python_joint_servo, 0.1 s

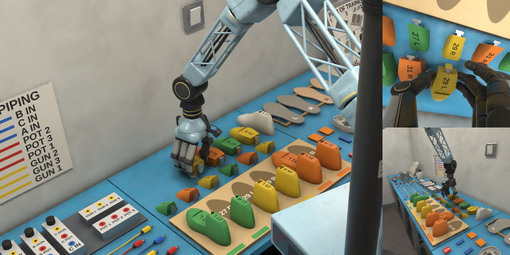R joints 3 53 20 95 -25 36 -86, 753 140 51, -1 3 -100, -43 90 3, 48, tips 0 -37 178, 30 50 178, 0 34 180, -30 35 179. Torso joints 529. Camera -557 700 1067, 78 -33 -53, -44 -89 -9
arm.servo_j([0.060, 0.930, 0.350, 1.657, -0.429, 0.635, -1.503])
arm.gripper.move(0.048)
arm.move_thumb(0.000, -0.037, 0.178)
arm.move_index(0.030, 0.050, 0.178)
arm.move_middle(0.000, 0.034, 0.180)
arm.move_ring(-0.030, 0.035, 0.179)
torso.move(0.529)

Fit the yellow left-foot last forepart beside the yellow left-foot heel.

arm.servo_j([0.068, 0.904, 0.361, 1.666, -0.422, 0.652, -1.507])
arm.gripper.move(0.033)
arm.move_thumb(0.000, -0.028, 0.176)
arm.move_middle(0.000, 0.025, 0.178)
arm.move_ring(-0.030, 0.027, 0.178)
